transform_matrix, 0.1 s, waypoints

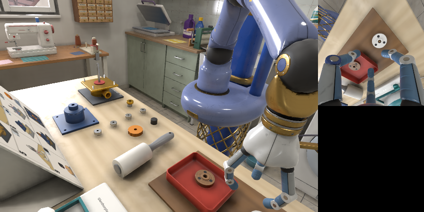R 466 386 91, 0 0 -100, 97 24 0, 57, tips 0 -37 147, 32 18 146, -32 18 146. Base. Camera 801 448 410, -60 -64 -48, -75 65 6
matrix: -0.240 0.971 -0.004 0.466 0.971 0.240 -0.004 0.386 -0.003 -0.005 -1.000 0.091; gripper: 0.057; thumb: 0.000 -0.037 0.147; index: 0.032 0.018 0.146; middle: -0.032 0.018 0.146
base: 0.000 0.000 0.000

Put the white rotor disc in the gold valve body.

matrix: -0.018 1.000 0.002 0.465 1.000 0.018 0.004 0.413 0.004 0.002 -1.000 0.087; index: 0.031 0.018 0.146; middle: -0.031 0.017 0.146
base: 0.000 -0.001 0.000
